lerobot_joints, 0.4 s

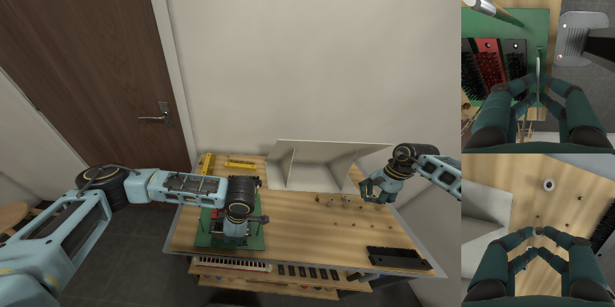R joints 80 65 -91 63 -89 79 -17, 511 -509 103, 0 0 -100, -96 -27 0, 12, tips 18 -13 131, 19 15 131, -19 6 128, -19 -7 128. L joints 75 20 -92 113 74 -94 95, 338 13 101, 0 8 -100, -100 -2 0, 0, tips 19 7 130, 19 -7 130, -19 -7 131, -19 7 131. Torso joints 678. Base. Head 4 41. Camera 138 4 626, 75 5 -66, 7 -100 0
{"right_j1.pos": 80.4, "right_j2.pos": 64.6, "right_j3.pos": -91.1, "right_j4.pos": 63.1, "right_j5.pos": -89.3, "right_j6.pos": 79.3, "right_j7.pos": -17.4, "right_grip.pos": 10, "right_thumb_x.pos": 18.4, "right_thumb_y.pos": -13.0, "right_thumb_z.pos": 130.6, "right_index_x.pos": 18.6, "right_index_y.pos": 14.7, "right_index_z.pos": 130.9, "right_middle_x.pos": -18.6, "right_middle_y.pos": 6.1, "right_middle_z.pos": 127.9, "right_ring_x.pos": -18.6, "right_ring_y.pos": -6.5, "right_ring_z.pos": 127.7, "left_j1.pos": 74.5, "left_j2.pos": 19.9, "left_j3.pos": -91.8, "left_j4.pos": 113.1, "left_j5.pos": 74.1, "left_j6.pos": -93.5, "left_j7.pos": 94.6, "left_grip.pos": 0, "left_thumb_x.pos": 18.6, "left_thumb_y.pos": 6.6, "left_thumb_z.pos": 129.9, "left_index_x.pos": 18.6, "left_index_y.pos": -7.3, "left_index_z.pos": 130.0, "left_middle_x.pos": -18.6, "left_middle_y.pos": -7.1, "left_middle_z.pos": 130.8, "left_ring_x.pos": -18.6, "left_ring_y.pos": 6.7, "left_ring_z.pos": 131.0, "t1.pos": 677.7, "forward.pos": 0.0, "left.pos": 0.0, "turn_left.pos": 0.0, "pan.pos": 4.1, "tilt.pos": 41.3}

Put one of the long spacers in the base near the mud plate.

{"right_j1.pos": 80.3, "right_j2.pos": 64.6, "right_j3.pos": -91.1, "right_j4.pos": 63.3, "right_j5.pos": -89.3, "right_j6.pos": 79.2, "right_j7.pos": -17.3, "right_grip.pos": 0, "right_thumb_x.pos": 18.4, "right_thumb_y.pos": -4.4, "right_thumb_z.pos": 127.3, "right_index_x.pos": 18.6, "right_index_y.pos": 0.6, "right_index_z.pos": 125.6, "right_middle_x.pos": -18.6, "right_middle_y.pos": 2.0, "right_middle_z.pos": 125.9, "right_ring_x.pos": -18.6, "right_ring_y.pos": -2.5, "right_ring_z.pos": 125.7, "left_j1.pos": 74.6, "left_j2.pos": 19.7, "left_j3.pos": -92.9, "left_j4.pos": 113.7, "left_j5.pos": 73.0, "left_j6.pos": -94.0, "left_j7.pos": 95.2, "left_grip.pos": 0, "left_thumb_x.pos": 18.6, "left_thumb_y.pos": -7.4, "left_thumb_z.pos": 122.9, "left_index_x.pos": 18.6, "left_index_y.pos": 18.6, "left_index_z.pos": 113.2, "left_middle_x.pos": -18.6, "left_middle_y.pos": 20.9, "left_middle_z.pos": 112.9, "left_ring_x.pos": -18.6, "left_ring_y.pos": -21.2, "left_ring_z.pos": 113.0, "t1.pos": 677.8, "forward.pos": 0.0, "left.pos": -0.1, "turn_left.pos": 0.0, "pan.pos": 4.1, "tilt.pos": 41.3}
